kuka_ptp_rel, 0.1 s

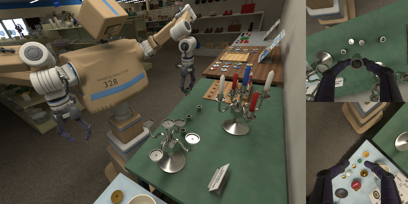R joints 146 51 -123 132 -77 31 114, 287 -323 263, 1 0 -100, 62 78 0, 36, tips 0 -27 146, 0 26 146. L joints 132 29 -119 110 -71 29 74, 372 243 244, 1 0 -100, 6 100 0, 23, tips 0 20 146, 0 -20 146. Torso joints 479. Base. Camera 804 -355 637, -67 53 -53, 67 73 -12

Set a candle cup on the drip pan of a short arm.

R: PTP_REL {A1 0.31, A2 -0.04, A3 0.33, A4 0.68, A5 0.08, A6 0.23, A7 0.80}
L: PTP_REL {A1 0.25, A2 0.57, A3 0.10, A4 0.80, A5 -0.01, A6 -0.17, A7 0.27}
L: GRIP(8.3)
SET_base({forward 8.4, left -8.2, turn_left -1.21})
